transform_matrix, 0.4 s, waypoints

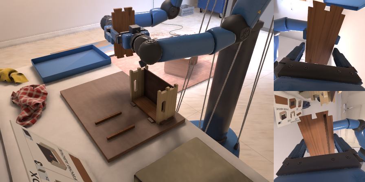R 488 -145 295, 20 98 1, -98 20 0, 89. L 493 -122 333, -20 -98 0, 98 -20 0, 94. Base. Camera 931 594 617, -47 -68 -56, -82 57 -1
right matrix: -0.002 -0.980 0.201 0.488 0.012 0.201 0.980 -0.145 -1.000 0.004 0.012 0.295; gripper: 0.089
left matrix: 0.002 0.979 -0.203 0.493 0.005 -0.203 -0.979 -0.122 -1.000 0.001 -0.005 0.333; gripper: 0.094
base: 0.000 0.000 0.000

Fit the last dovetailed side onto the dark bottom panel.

right matrix: -0.001 -0.980 0.201 0.488 0.013 0.201 0.979 -0.145 -1.000 0.004 0.013 0.295; gripper: 0.080
left matrix: 0.002 0.979 -0.202 0.489 0.005 -0.202 -0.979 -0.140 -1.000 0.001 -0.005 0.334
